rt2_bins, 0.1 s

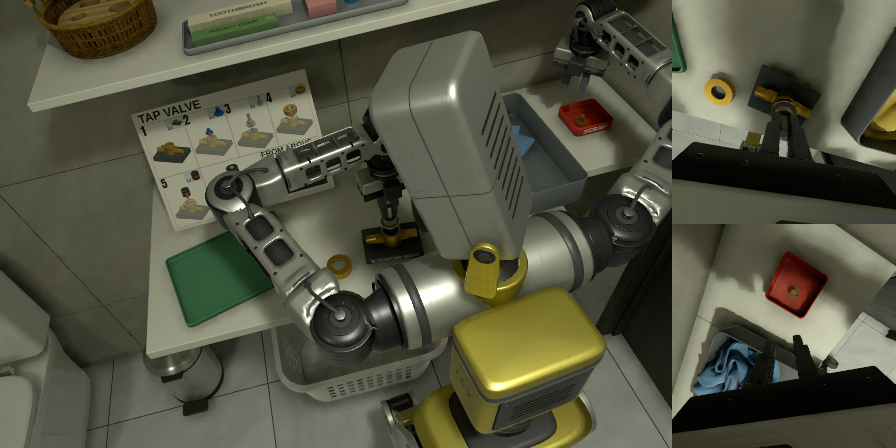R 510 -495 151, 14 -10 -99, -80 -60 -5, 26. L 363 35 119, 0 0 -100, 0 -100 0, 11. Base. Camera -316 257 931, 64 -10 -76, -31 -94 -14

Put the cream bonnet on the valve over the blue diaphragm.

0 128 128 128 128 128 128 195 128 128 126 128 128 128 255 128 128 128
